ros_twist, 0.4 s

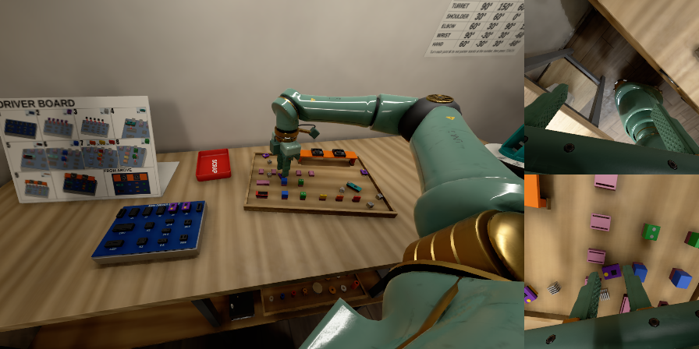R 507 -392 45, 0 0 -100, -95 32 0, 31. L 451 359 237, 0 0 -100, 0 -100 0, 110. Base. Head -38 40. Camera 181 -52 413, 61 -47 -64, -61 -79 0

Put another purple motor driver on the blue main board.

right_twist: {linear: {x: -0.001, y: -0.002, z: -0.038}, angular: {x: 0.00, y: 0.00, z: 0.01}}
right_gripper: {position: 0.030}
left_twist: {linear: {x: 0.000, y: 0.000, z: 0.000}, angular: {x: 0.00, y: 0.00, z: 0.00}}
left_gripper: {position: 0.110}
cmd_vel: {linear: {x: 0.000, y: 0.000}, angular: {z: 0.000}}
head: {pan: 0.00, tilt: 0.00}
